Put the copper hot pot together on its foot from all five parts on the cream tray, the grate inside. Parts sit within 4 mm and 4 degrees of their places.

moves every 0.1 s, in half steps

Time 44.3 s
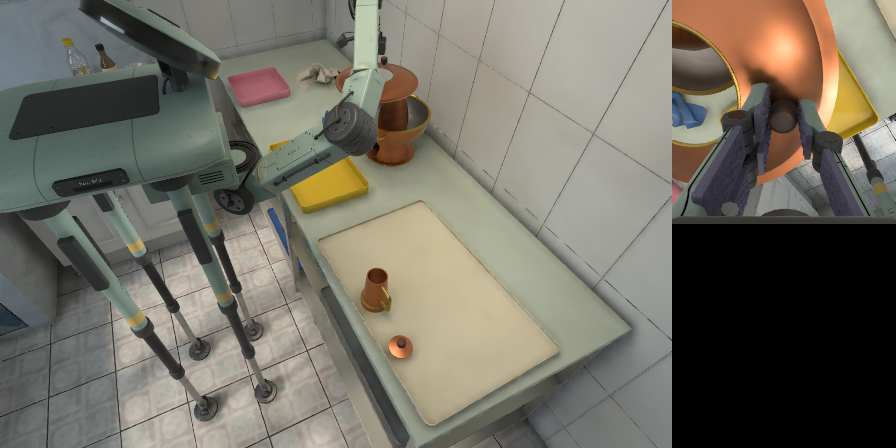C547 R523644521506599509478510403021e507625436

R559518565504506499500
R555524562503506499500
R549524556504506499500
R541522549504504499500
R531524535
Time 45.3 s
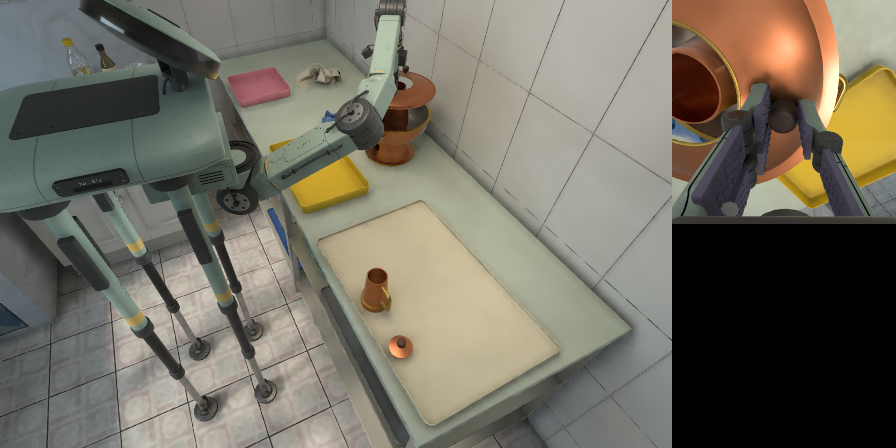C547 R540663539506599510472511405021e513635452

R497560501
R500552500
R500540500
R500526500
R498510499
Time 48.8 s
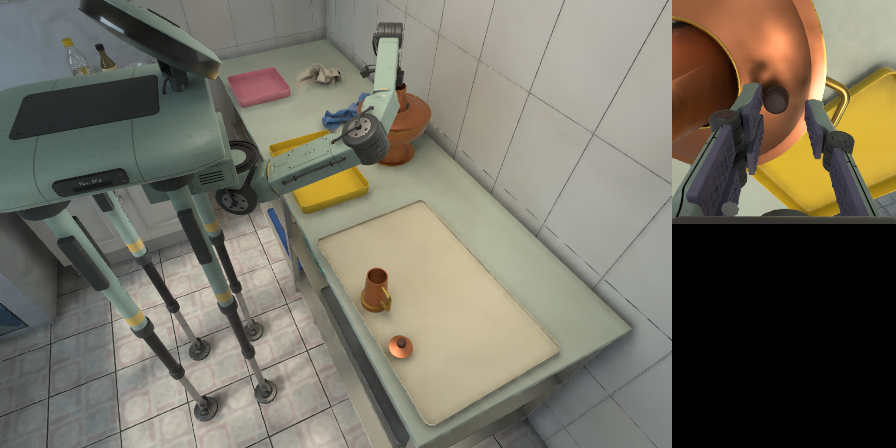C547 R539674537505599510471511405033e516641447

R489464436497506495500
R486480407494510492500
R484490388492514491500
R481494376492516491540
R483500372492516491540
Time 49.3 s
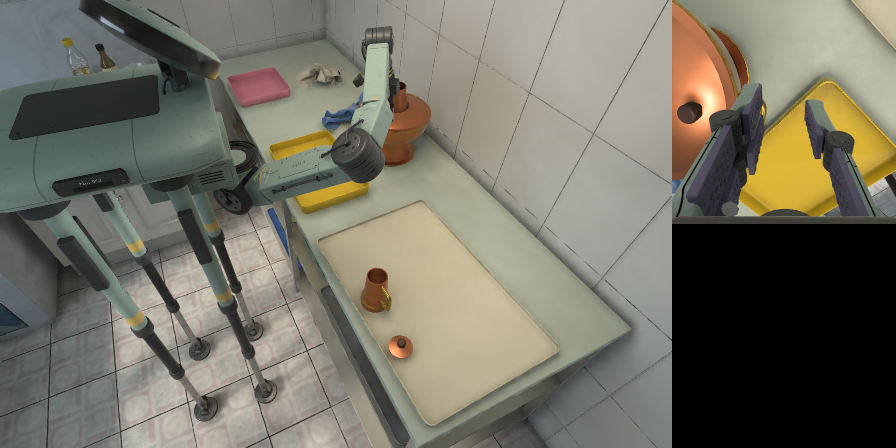C547 R534670509514599505462510408034e511635424

R482506374490516491540
R482512374490516492540
R482518374490516492540
R483526372490516492533
R481530376490516492500
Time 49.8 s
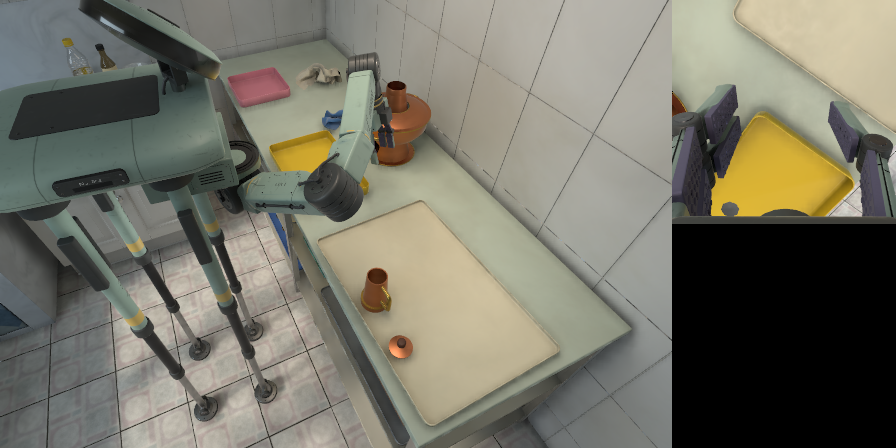C547 R529674476523597495450507414074e498637396

R481534378490516492500
R481534376488518492500
R481534378487518494500
R483536379489516494500
R483536379489516494500e394510432
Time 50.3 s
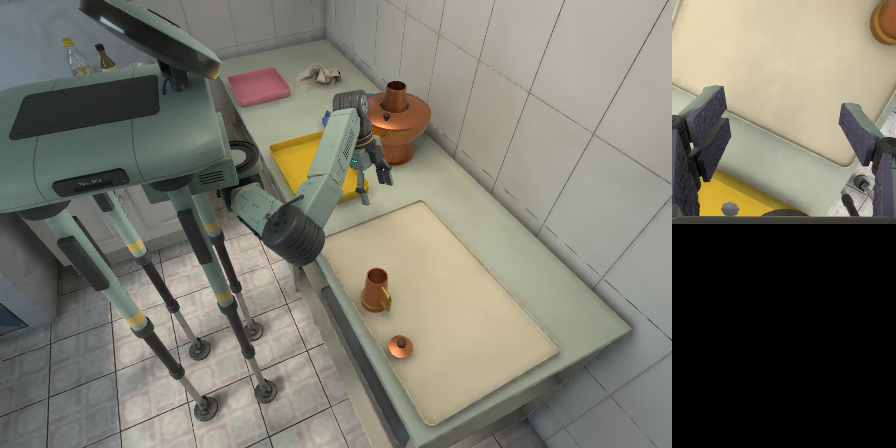C547 R524683444528594483438504422085e478644374

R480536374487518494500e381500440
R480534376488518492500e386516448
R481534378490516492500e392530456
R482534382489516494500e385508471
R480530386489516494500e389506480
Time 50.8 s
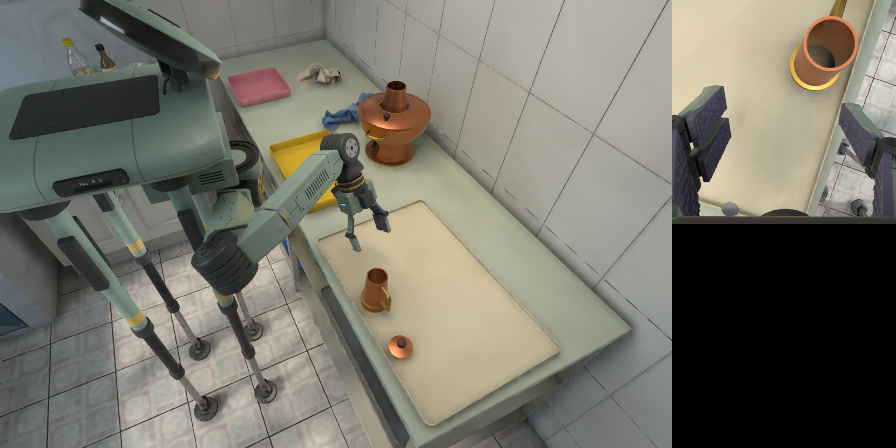C547 R519693412531590469427501432085e447648361

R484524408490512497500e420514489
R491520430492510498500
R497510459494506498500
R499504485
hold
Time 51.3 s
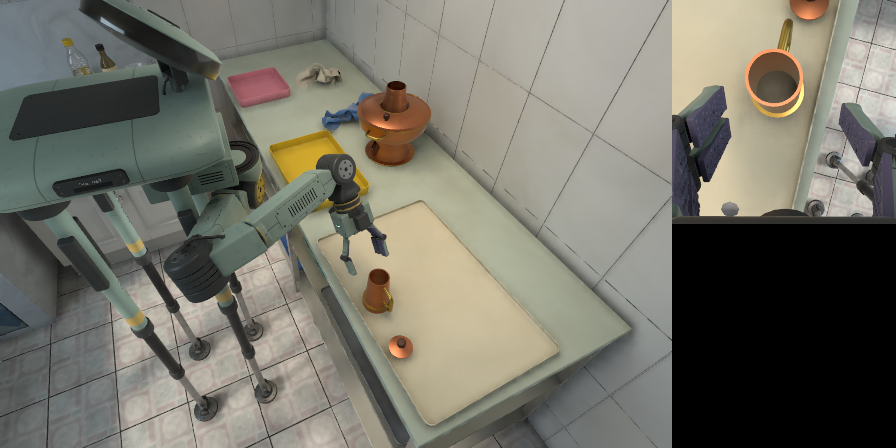C547 R517696399530588463423500436085e433651359

hold
hold
R516502495
R531508489500500500485
R537520485
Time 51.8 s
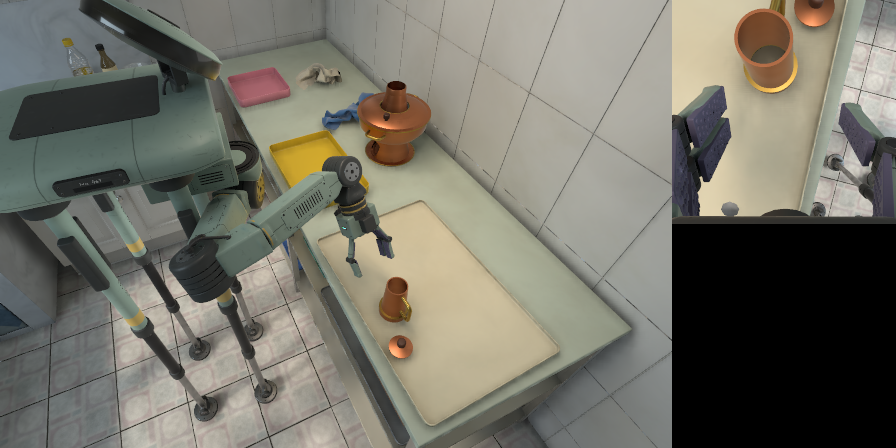C547 R521697397530588463423499437084e436651359

R529530482
R523538480501500498500
R516540482
R513536485
R508528488
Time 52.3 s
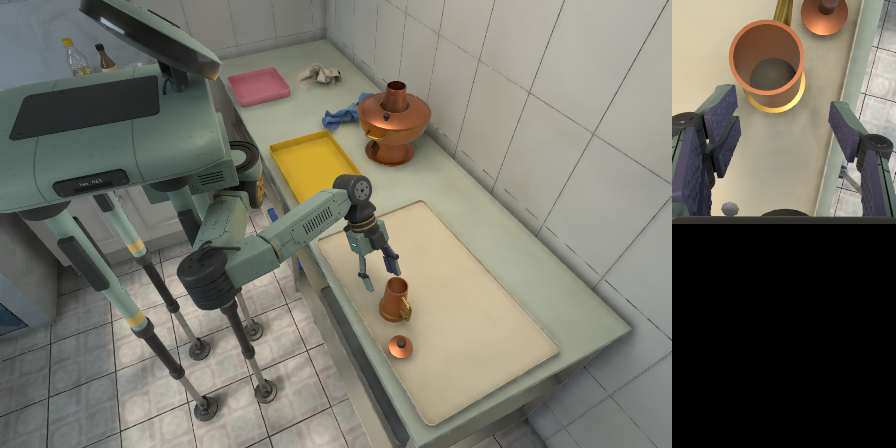C547 R526707393530588463423500437070e438656358

R504516493
hold
hold
R500500500500500500460
R500500500500500500460
R500500500500500500460
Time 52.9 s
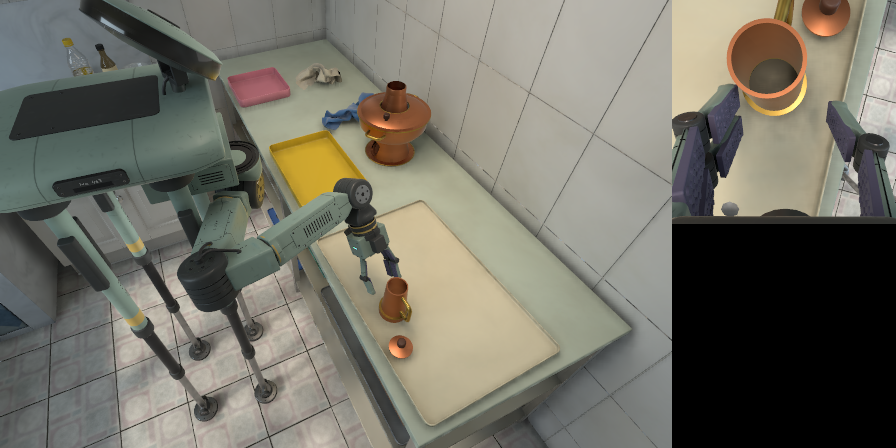C547 R527708392531588463423500436063e438657358

R500502500500500500460
R500502500500500500460
R500500500500500500460
R500500500500500500460
R501500498500500500467
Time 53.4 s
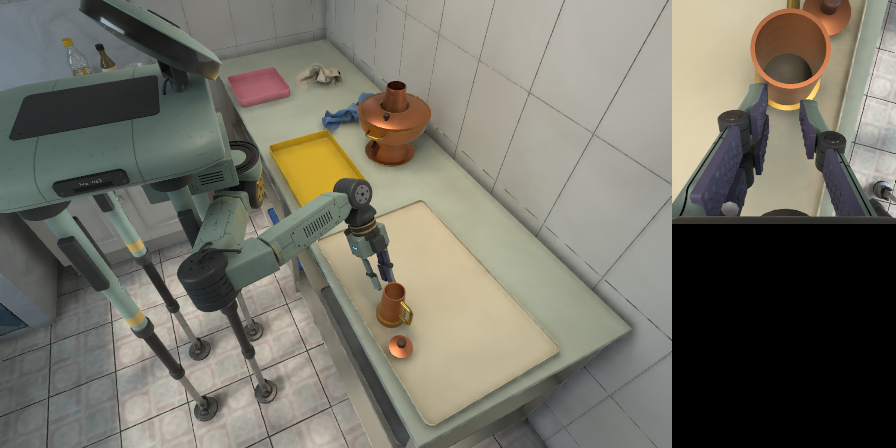C547 R527708392531588463423500436020e438657358

hold
hold
hold
hold
hold
hold
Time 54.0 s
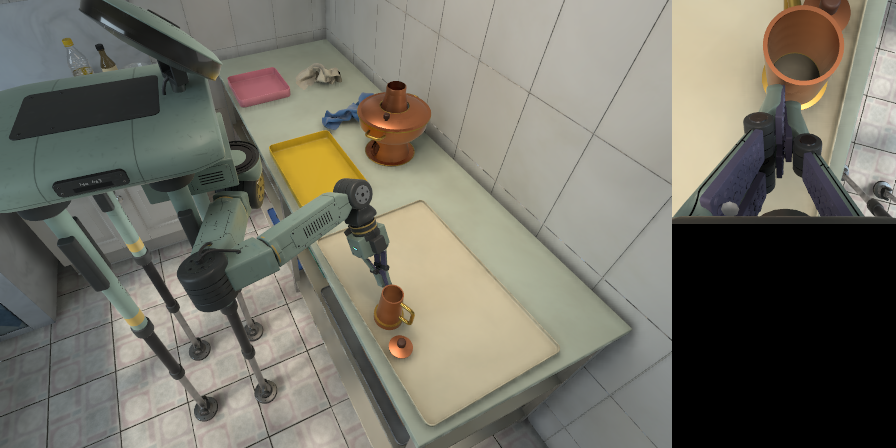C547 R527708392531588463423500436000e438657358

R496488505500500500540
R491478510500500500540
R491472510500500500540
R494472506500500500540
R497472497500500500540
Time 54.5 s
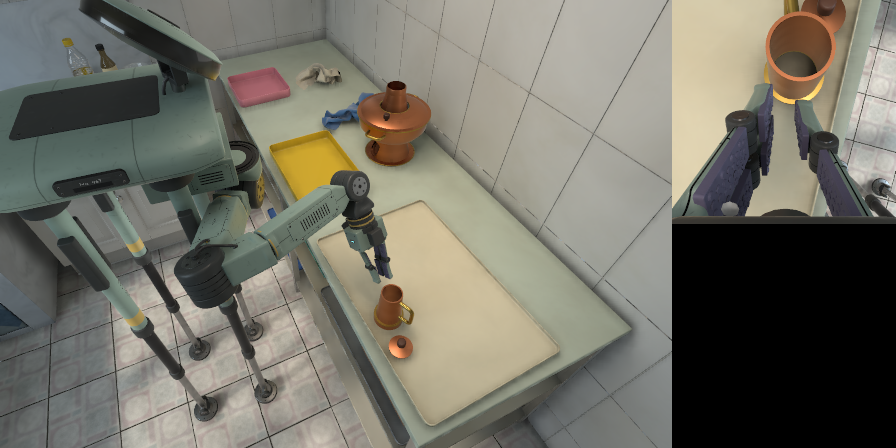C547 R525703394531588463423500436021e437654358

R501474485499498502540
R503480478499498502540
R506484475500498500540
R506484475500498500537
R506486477500498500500
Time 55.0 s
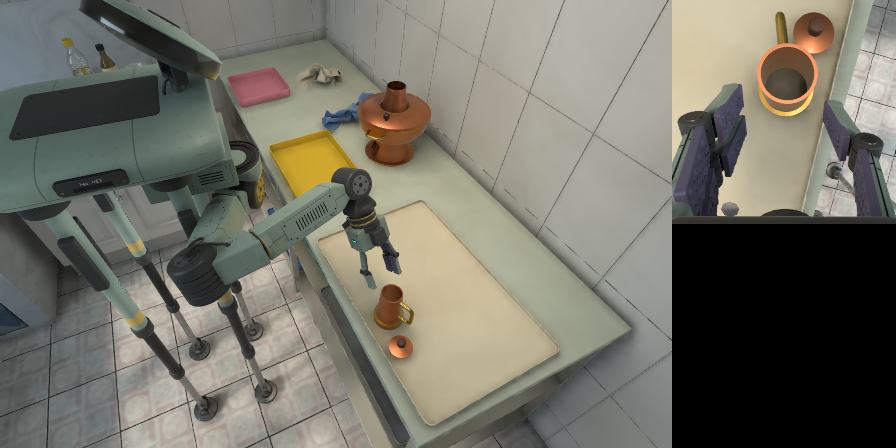C547 R526697388531588464424500435066e434653359

R502492486
hold
hold
hold
R508516496500498500485
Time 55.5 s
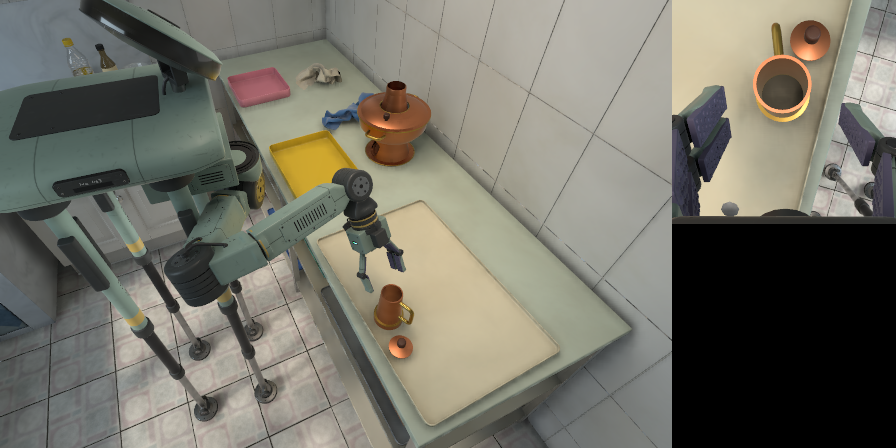C547 R526696387531588464424500435085e433653359

R514534490
R516544484
R516544482
R514540483
R510530489
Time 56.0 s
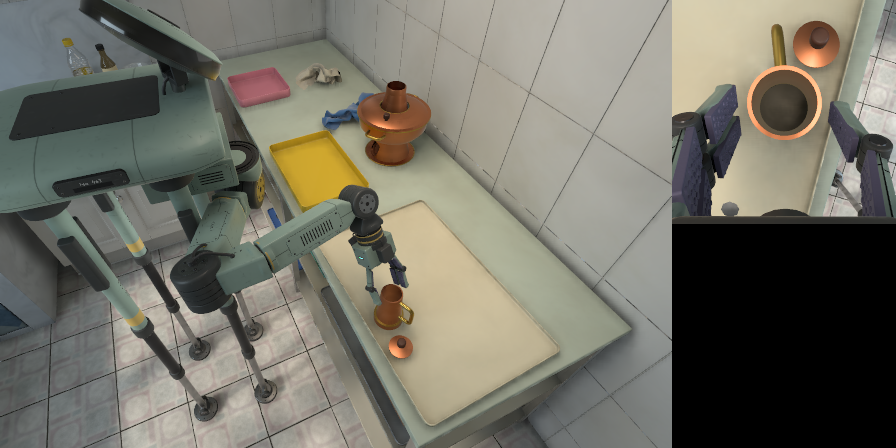C547 R530707383531588464425500434070e434658357

R506516494
hold
hold
R500500500500500500460
R500500500500500500460
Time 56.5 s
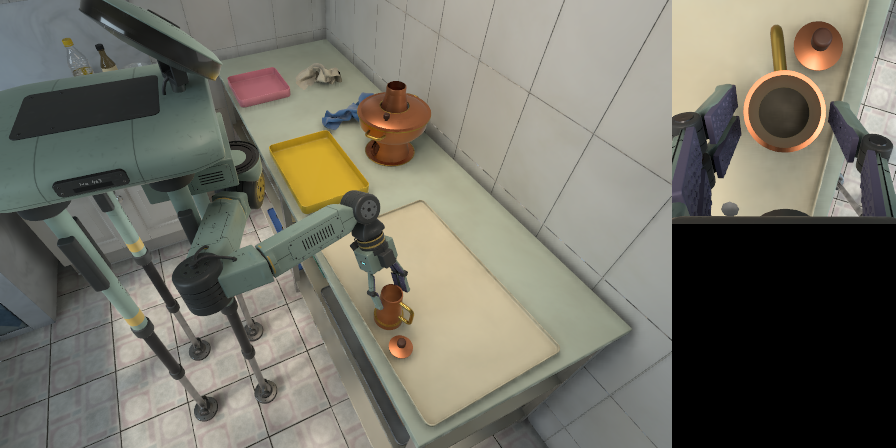C547 R531709382531588464425500434069e434659357

R500500500500500500460
R500500500500500500460
R500500500500500500460
R500500500500500500490
R499500502500500500490
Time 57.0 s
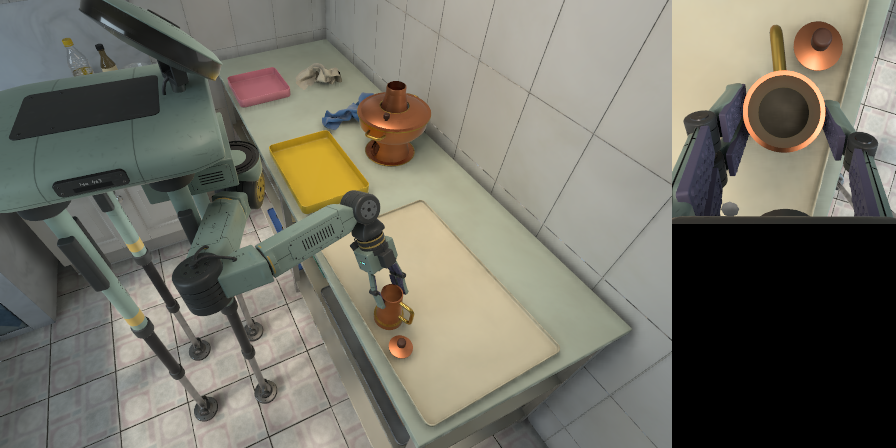C547 R531709382531588464425500434056e434659357

R499500502500500500490
R500500500
hold
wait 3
R499476502
R502452507
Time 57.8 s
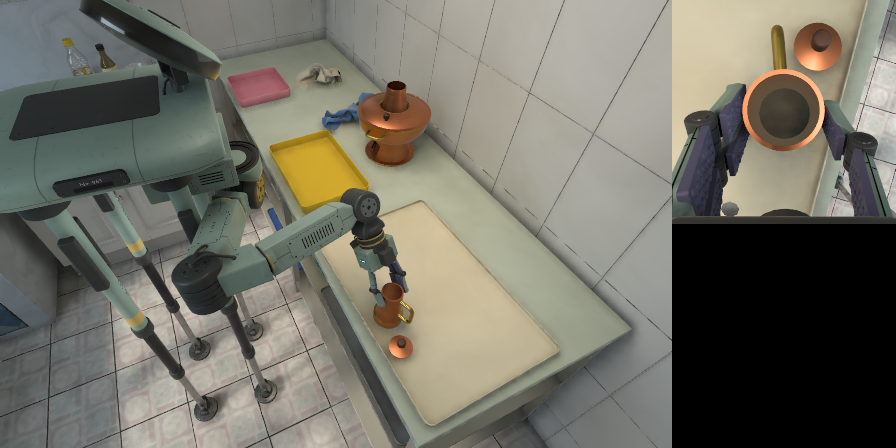C547 R531706382531588464425500434056e434659357

R504438527498494499500e511476504
R507438551498486499500
R510442579500478500500
R512446599500474500500
R512448611500472500500
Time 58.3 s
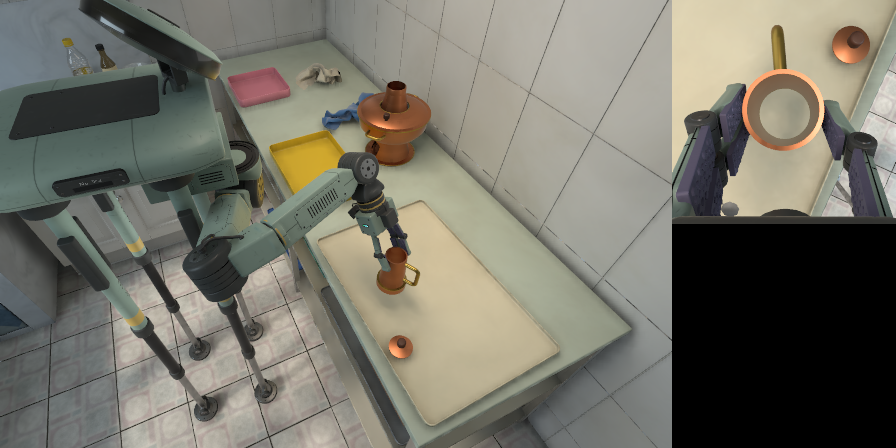C547 R533690401537588469437500422056e442651360

R513448614500470500500
R513450614500470500500
R513450614500470500500
R513450614501470498500
R513448616503470499500e591492538
